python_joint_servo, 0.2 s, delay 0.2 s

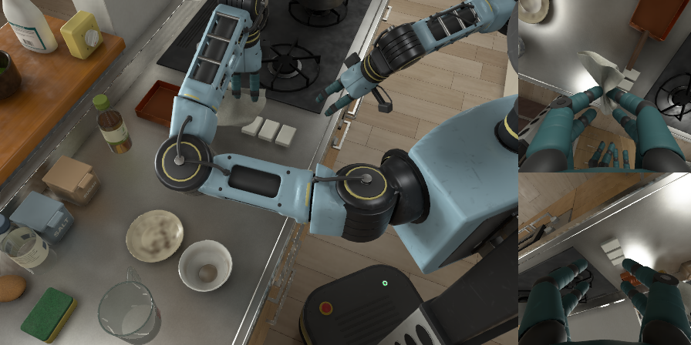R joints 95 17 -88 116 70 -77 -7, 404 82 186, 38 30 -88, -35 92 16, 46, tips 19 -31 131, 19 32 131, -19 32 131, -19 -32 131. L joints 84 58 -60 104 -87 115 25, 450 282 251, 0 0 -100, 93 -36 0, 2, tips 19 8 131, 19 -9 131, -19 -20 131, -19 20 132. Torso joints 708. Camera -155 494 895, 51 -21 -83, -37 -93 0
right.servo_j([1.663, 0.299, -1.538, 2.031, 1.230, -1.348, -0.118])
right.gripper.move(0.046)
right.move_thumb(0.019, -0.031, 0.131)
right.move_index(0.019, 0.032, 0.131)
right.move_middle(-0.019, 0.032, 0.131)
right.move_ring(-0.019, -0.032, 0.131)
left.servo_j([1.460, 1.020, -1.039, 1.824, -1.521, 2.010, 0.432])
left.gripper.move(0.002)
left.move_thumb(0.019, 0.008, 0.131)
left.move_index(0.019, -0.009, 0.131)
left.move_middle(-0.019, -0.020, 0.131)
left.move_ring(-0.019, 0.020, 0.132)
torso.move(0.708)

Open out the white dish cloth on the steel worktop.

right.servo_j([1.599, 0.332, -1.651, 2.176, 0.798, -1.150, -0.082])
right.gripper.move(0.029)
right.move_thumb(0.019, -0.025, 0.130)
right.move_index(0.019, 0.025, 0.130)
right.move_middle(-0.019, 0.025, 0.130)
right.move_ring(-0.019, -0.025, 0.130)
left.servo_j([1.572, 1.017, -1.106, 1.847, -1.437, 2.020, 0.748])
left.gripper.move(0.001)
left.move_thumb(0.019, 0.007, 0.130)
left.move_index(0.019, -0.007, 0.130)
left.move_middle(-0.019, -0.019, 0.132)
left.move_ring(-0.019, 0.019, 0.132)
